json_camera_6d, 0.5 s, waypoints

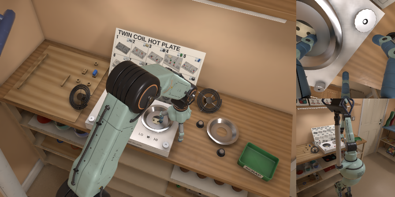R 123 118 1139, -2 60 80, 94 29 -19, 121, tips 0 -70 146, 59 34 147, -59 34 147. Base. Camera 1030, 5 -60 -80
{"arm": {"position": [0.123, 0.118, 1.139], "rotation": [0.345, -0.749, 0.565, 0.938, 0.289, -0.190], "gripper": 0.121, "thumb": [0.000, -0.070, 0.146], "index": [0.059, 0.034, 0.147], "middle": [-0.059, 0.034, 0.147]}, "base": [0.000, 0.000, 0.000]}

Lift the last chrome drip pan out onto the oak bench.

{"arm": {"position": [0.132, 0.119, 1.134], "rotation": [0.345, -0.750, 0.565, 0.938, 0.288, -0.191], "gripper": 0.119, "thumb": [0.000, -0.066, 0.147], "index": [0.059, 0.034, 0.146], "middle": [-0.059, 0.034, 0.147]}, "base": [0.000, 0.000, 0.000]}
